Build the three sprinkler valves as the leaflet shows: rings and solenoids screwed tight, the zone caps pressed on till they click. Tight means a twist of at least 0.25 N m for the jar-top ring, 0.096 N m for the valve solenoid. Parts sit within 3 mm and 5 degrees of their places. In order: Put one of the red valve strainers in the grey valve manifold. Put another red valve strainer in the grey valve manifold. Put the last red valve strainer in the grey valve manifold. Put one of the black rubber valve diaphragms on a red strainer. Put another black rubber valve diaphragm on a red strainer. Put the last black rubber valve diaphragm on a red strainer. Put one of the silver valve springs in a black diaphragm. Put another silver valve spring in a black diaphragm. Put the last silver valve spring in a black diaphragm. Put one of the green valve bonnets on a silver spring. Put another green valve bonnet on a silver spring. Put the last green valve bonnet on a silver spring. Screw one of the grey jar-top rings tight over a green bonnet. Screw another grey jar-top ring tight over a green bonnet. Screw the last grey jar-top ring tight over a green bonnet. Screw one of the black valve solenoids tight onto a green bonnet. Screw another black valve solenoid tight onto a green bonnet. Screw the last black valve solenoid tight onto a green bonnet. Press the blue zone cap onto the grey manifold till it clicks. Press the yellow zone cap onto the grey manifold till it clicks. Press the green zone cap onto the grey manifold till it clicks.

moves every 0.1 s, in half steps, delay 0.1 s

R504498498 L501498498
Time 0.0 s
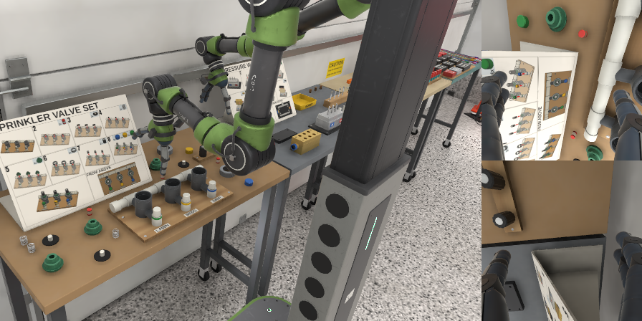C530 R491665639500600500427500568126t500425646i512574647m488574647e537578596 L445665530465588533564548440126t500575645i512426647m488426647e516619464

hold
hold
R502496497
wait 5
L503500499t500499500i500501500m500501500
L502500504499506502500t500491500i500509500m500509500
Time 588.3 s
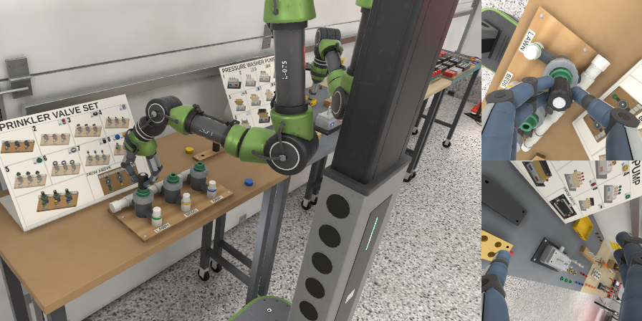C530 R582634644492571570492429570126t500425646i512574647m488574647e594610536 L446666494502600500402502522020t500519645i512482646m488480646e539607452

hold
L504500498
L504498498
L504496498
L504494498
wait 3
L503500499t500496499i500502499m500504499
L503504499500498504500t500499500i500499500m500499500
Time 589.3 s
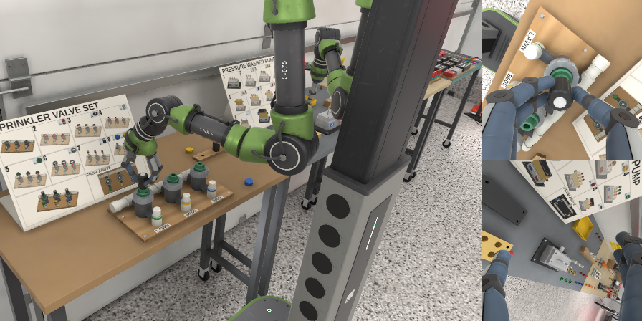C530 R582634644492571570492429570126t500425646i512574647m488574647e594610536 L446666494502600500402502522021t500519645i512483646m488481646e539607452

L501504498500484504500t500501500i500498500m500498500
L501504498501466503500t500503500i500497500m500497500
L501502498500438500500t500504500i500496500m500496500
L500500500500414500500t500508500i500491500m500492500
L500498500500392500500t500509500i500491500m500493500
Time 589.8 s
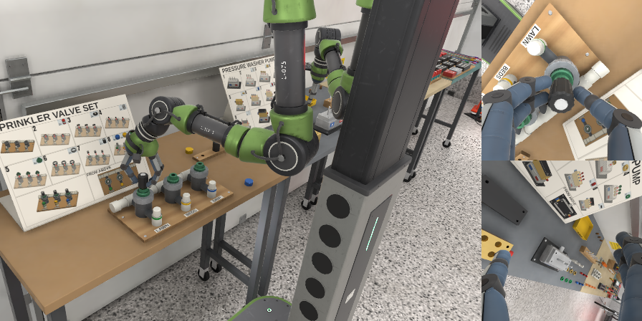C530 R582634644492571570492429570126t500425646i512574647m488574647e594610536 L446666494501600500400501493031t500525645i512477646m488476646e537607451

L498498499499376502500t500506500
L497498501499368502500
L497498501499368502500m500499500
L498498499497380501500m500499500
L499496497498394499500
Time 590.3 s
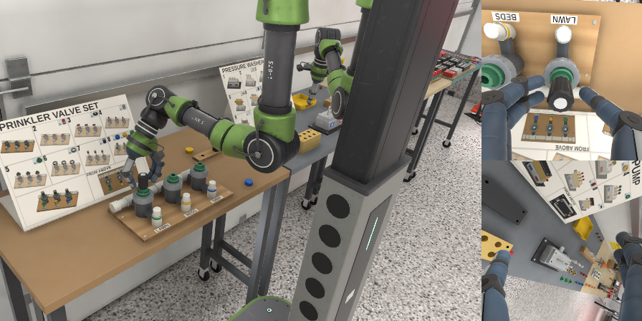C530 R582634644492571570492429570126t500425646i512574647m488574647e594610536 L446667494500600501435501424043t500531645i512471646m488471646e528609455

L501496498498418499500
L501498498498440499500
L501498498498466499500
hold
hold
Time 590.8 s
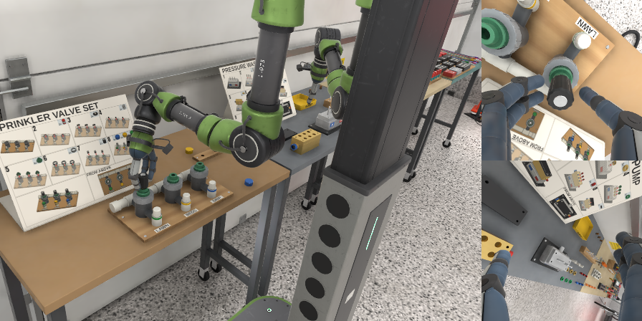C530 R582634644492571570492429570126t500425646i512574647m488574647e594610536 L446666494500600500478500402043t500531645i512471646m488470646e520610461

hold
L501500498
hold
Lt500492500i500507500m500508500
L505500499t500488500i500511500m500512500
Lt500489500i500511500m500511500
Lt500497499i500502500m500502499
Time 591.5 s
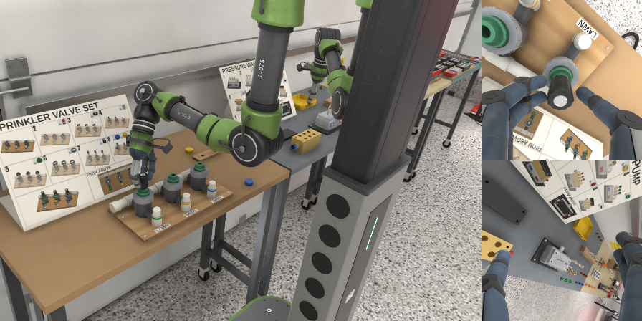C530 R582634644492571570492429570126t500425646i512574647m488574647e594610536 L446666494500600500479500402031t500524645i512476646m488476647e520610461

L503500499500506500500t500495498i500503499m500503499
L501500498500518500500t500492497i500505498m500505498
L501498498500536500500
L501498498502556501500m500505499
L503498499502576501500i500505499
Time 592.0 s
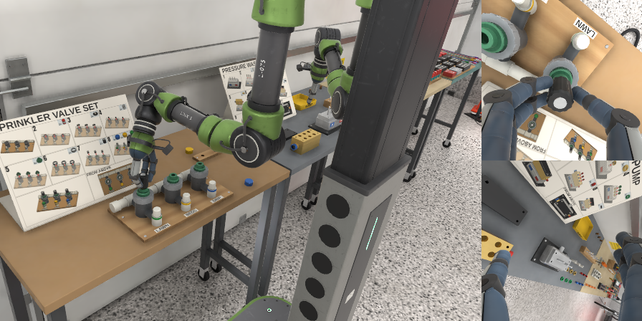C530 R582634644492571570492429570126t500425646i512574647m488574647e594610536 L446666494500600500471500404022t500519645i512481646m488481646e521610460

L503498499500590500500
L503498499500600500500
L503498499500606500500i500504499
L504498498502610501500
L504498498501610503500
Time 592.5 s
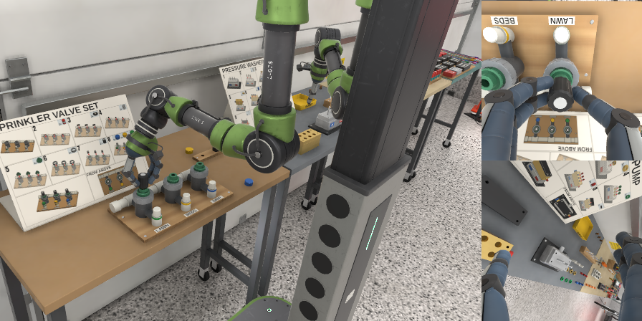C530 R582634644492571570492429570126t500425646i512574647m488574647e594610536 L446666494501600500421501439021t500520645i512482646m488482646e529609454

L504498498501604503500
L505498496501594503500
L505498496501578503500
L502498497502560501500
L502498497502540501500
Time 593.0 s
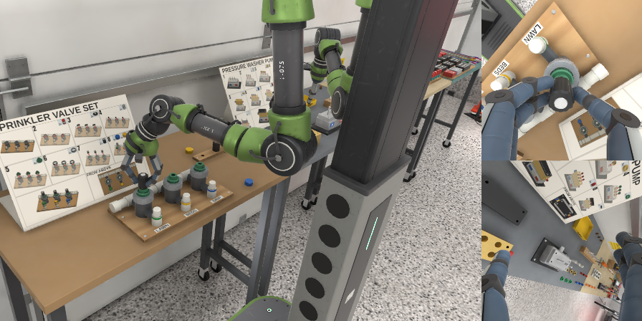C530 R582634644492571570492429570126t500425646i512574647m488574647e594610536 L446666494501600500400501505021t500520645i512482646m488482646e538607451

hold
hold
hold
hold
L502498497500500500500
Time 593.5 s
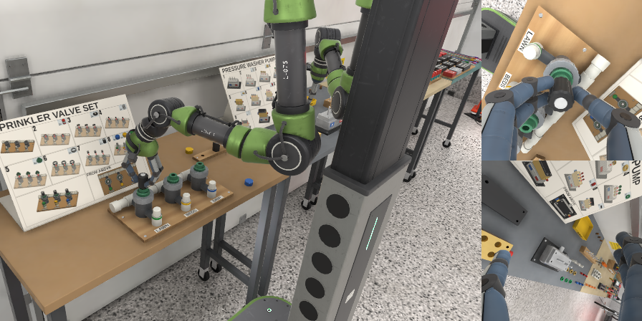C530 R582634644492571570492430571126t500425646i512574647m488574647e594610536 L446666494500600500403500522021t500520645i512482646m488482646e540607451

Lt500494498i500502500m500503499
Lt500498500i500501500m500501500
L505498496t500501500i500499500m500499500
Lt500502500i500498500m500498500
Lt500503500i500496500m500497500
Lt500504500i500495500m500495500
L501500498t500509500i500491500m500491500
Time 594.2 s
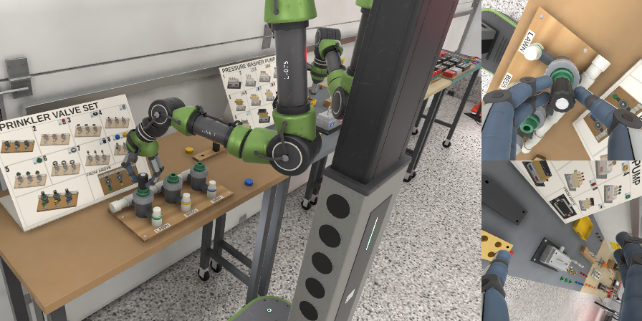C530 R582634644492571570492429570126t500425646i512574647m488574647e594610536 L446666494500600500403500522028t500524645i512479646m488479646e540607451

Lt500507500
Lt500504500
hold
L501500498500498500500i500498500m500499500
L501500498500484500500
L500498500500466500500
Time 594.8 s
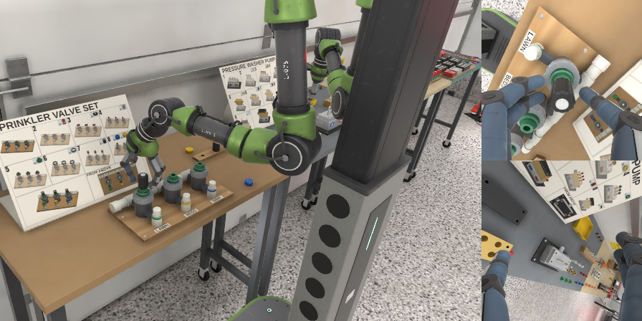C530 R582634644492571570492429570126t500425646i512574647m488574647e594610536 L446666494500600500402500522043t500531645i512471646m488471646e540607451

L500498500500438500500
L500498500500412500500
L500500500500390500500
L500498500500376500500
L498498499499370502500
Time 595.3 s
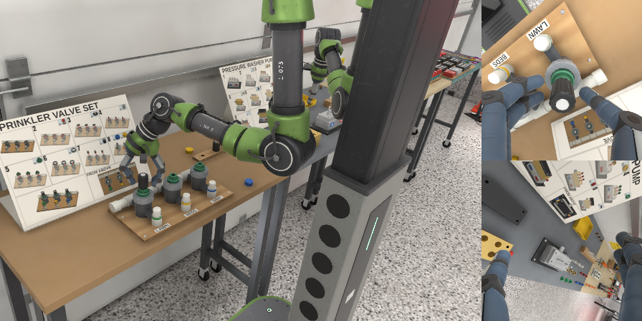C530 R582634644492571570492429570126t500425646i512574647m488574647e594610536 L447666494501600500403501478043t500531645i512470646m488471646e536608451

L498498499499368502500
L501498498497380501500
L501498498498394499500
L501498498498418499500
L501498498498440499500
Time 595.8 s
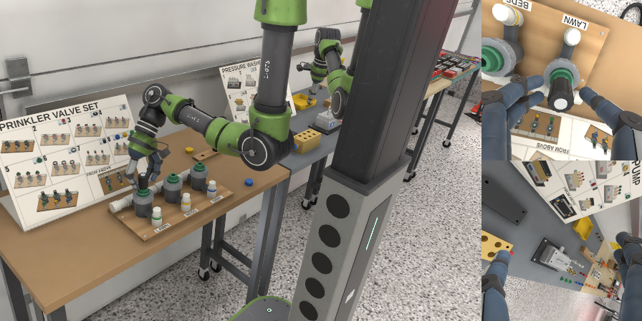C530 R582634644492571570492429570126t500425646i512574647m488574647e594610536 L446666494499600501460500408043t500531645i512470646m488471646e522610459

L502498497498466499500
hold
hold
hold
hold
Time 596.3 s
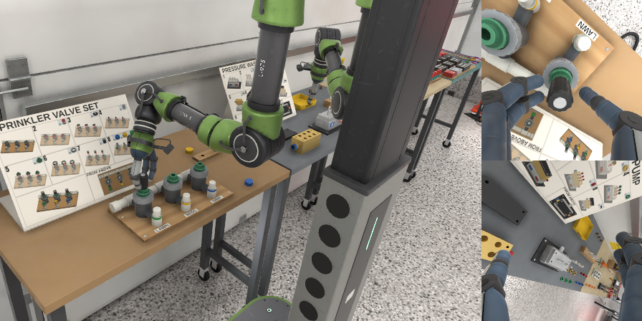C530 R582634644492571570492429570126t500425646i512574647m488574647e594610536 L446666494500600500479500402043t500531645i512470646m488471646e520610461

Lt500492500i500507500m500508500
L502500501t500488500i500511500m500511500
Lt500489500i500511500m500511500
Lt500498499i500501500m500502500
L501500498t500496498i500502499m500503499
Lt500492497i500504499m500505498
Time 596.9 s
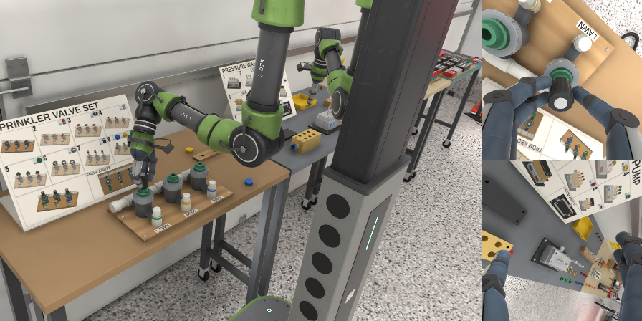C530 R582634644492571570492429570126t500425646i512574647m488574647e594610536 L446666494500600500479500402025t500521645i512479646m488480646e520610461

hold
Li500504499m500506498
L501498498500506500500t500493498
L501498498500518500500
L501498498500536500500
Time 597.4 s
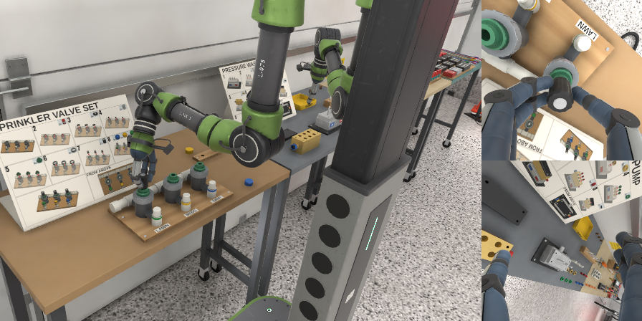C530 R582634644492571570492429570126t500425646i512574647m488574647e594610536 L446667494500600500477500403021t500519644i512481646m488481646e520610461

L503498499500556500500
L503498499502576501500
L503498499502590501500
L503498499500600500500
L503498499500608500500
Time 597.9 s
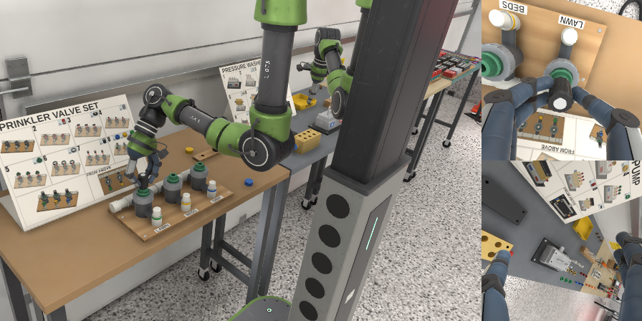C530 R582634644492571570492429570126t500425646i512574647m488574647e594610536 L446667494500600500437500423021t500519645i512482645m488481646e526609457

L503498499500610500500
L503498499502610501500
L503498499501604503500
L505498499501594503500
L505498499501578503500
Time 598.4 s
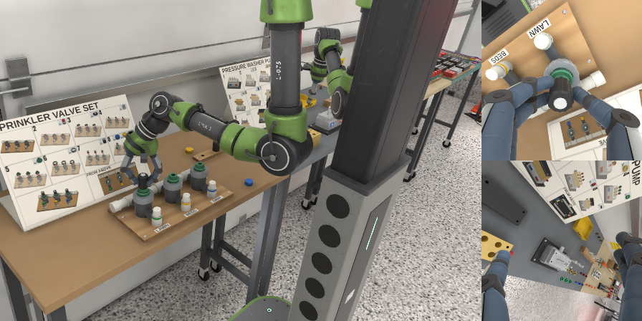C530 R582634644492571570492429570126t500425646i512574647m488574647e594610536 L446667494501600499401501487021t500520645i512482645m488481646e535608451

L504498498502560501500
L504498498502540501500m500505499
L504498498502522501500
hold
hold
